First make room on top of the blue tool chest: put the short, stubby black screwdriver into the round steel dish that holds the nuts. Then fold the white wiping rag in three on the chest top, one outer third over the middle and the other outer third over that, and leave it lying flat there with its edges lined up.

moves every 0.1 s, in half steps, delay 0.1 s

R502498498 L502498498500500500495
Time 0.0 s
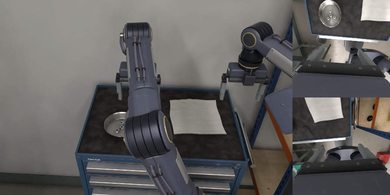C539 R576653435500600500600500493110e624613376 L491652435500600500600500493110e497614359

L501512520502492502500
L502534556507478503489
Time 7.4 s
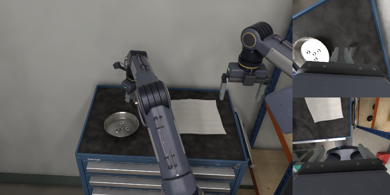C539 R576653435500600500600500493110e624613376 L482707501487599508557501582028e502641421

L540518536485512478529
L525512520490508487500
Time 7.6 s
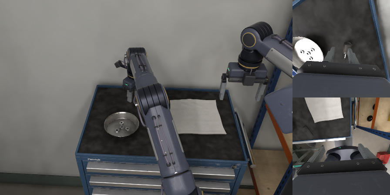C539 R576653435500600500600500493110e624613376 L485709505494600504560501580049e502646425

L509502505497504496500
hold
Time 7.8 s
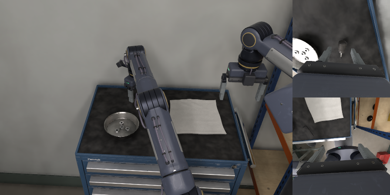C539 R576653436500600500600500493110e624613376 L488711508499600499562501578064e503654431

hold
L502520498
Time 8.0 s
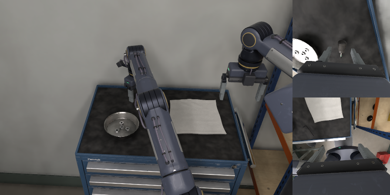C539 R576653435500600500600500493110e624612376 L488710507500600500563501578064e503654430

L502542498500498500500
L501552496
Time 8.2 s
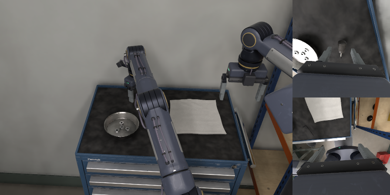C539 R576653435500600500600500493110e624613376 L488713507500600499563501578064e503654430

L501546496
L501530496
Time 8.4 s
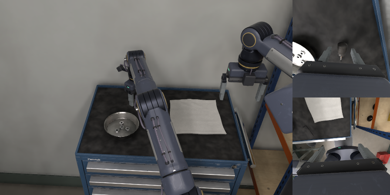C539 R576653435500600500600500493110e624613376 L488717507500600499562501578064e502655430

hold
hold
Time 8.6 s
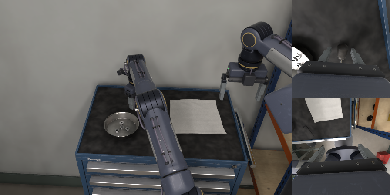C539 R576653435500600500600500493110e624613376 L488722507500600499562501578064e502655430

hold
L502498498502500500460
